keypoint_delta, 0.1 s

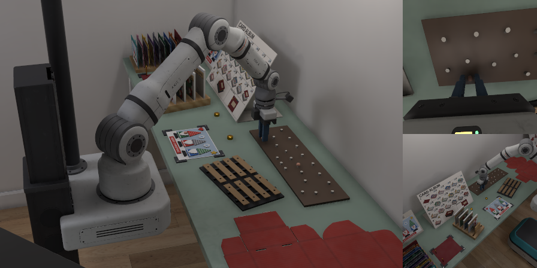R 224 1009 1806, 1 100 1, 27 1 -96, 21. Base. Camera 1035, 0 48 87, 100 0 0

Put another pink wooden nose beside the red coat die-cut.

R500500500503500489497500511
